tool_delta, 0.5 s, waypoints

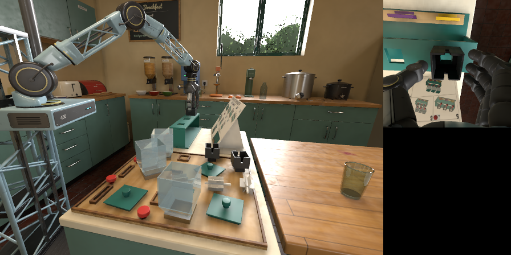R 1 212 1245, 1 100 2, 23 -2 97, 79, tips 0 -52 175, 30 50 178, 0 50 178, -30 50 178. Base. Camera 394, 0 28 96, 100 -1 0

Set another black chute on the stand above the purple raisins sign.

R454431444500500522503t500499500i500502500m500502500r500502500
